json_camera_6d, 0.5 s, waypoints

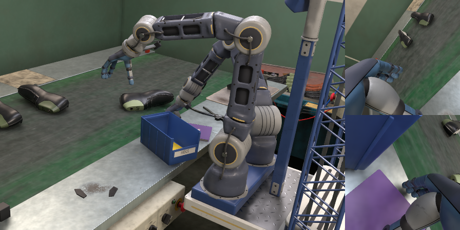R 0 50 1998, 8 93 36, -98 0 21, 81, tips 13 -10 103, 18 89 104, 3 90 105, -11 90 102. L -179 -123 1424, -9 92 39, 84 28 -46, 81, tips 13 10 103, 18 -89 104, 3 -89 105, -11 -90 102. Camera 854, 9 -92 -39
{"right": {"position": [0.000, 0.050, 1.998], "rotation": [-0.191, 0.369, -0.910, -0.978, 0.003, 0.207], "gripper": 0.081, "thumb": [0.013, -0.010, 0.103], "index": [0.018, 0.089, 0.104], "middle": [0.003, 0.090, 0.105], "ring": [-0.011, 0.090, 0.102]}, "left": {"position": [-0.179, -0.123, 1.424], "rotation": [0.530, -0.288, 0.797, 0.843, 0.280, -0.459], "gripper": 0.081, "thumb": [0.013, 0.010, 0.103], "index": [0.018, -0.089, 0.104], "middle": [0.003, -0.089, 0.105], "ring": [-0.011, -0.090, 0.102]}}

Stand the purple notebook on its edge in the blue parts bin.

{"right": {"position": [0.051, 0.061, 1.992], "rotation": [-0.190, 0.368, -0.910, -0.978, 0.004, 0.206], "gripper": 0.081, "thumb": [0.013, -0.011, 0.103], "index": [0.018, 0.089, 0.104], "middle": [0.003, 0.090, 0.105], "ring": [-0.010, 0.090, 0.102]}, "left": {"position": [-0.179, -0.123, 1.424], "rotation": [0.530, -0.288, 0.797, 0.843, 0.281, -0.459], "gripper": 0.081, "thumb": [0.013, 0.010, 0.103], "index": [0.018, -0.089, 0.104], "middle": [0.003, -0.089, 0.105], "ring": [-0.011, -0.090, 0.102]}}
